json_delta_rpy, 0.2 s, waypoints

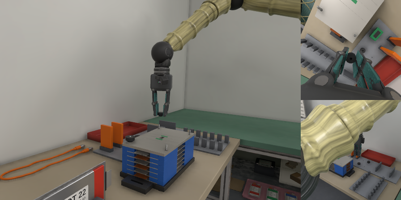R 772 -178 984, -1 0 -100, 100 6 -1, 24. Base. Camera 596 612 1130, 27 -96 -13, -96 -27 3

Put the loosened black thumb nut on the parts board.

{"arm": {"position": {"x": 24.9, "y": -18.2, "z": -23.3}, "rotation": {"roll": -0.1, "pitch": -0.7, "yaw": -9.5}, "grip": 0.17}}
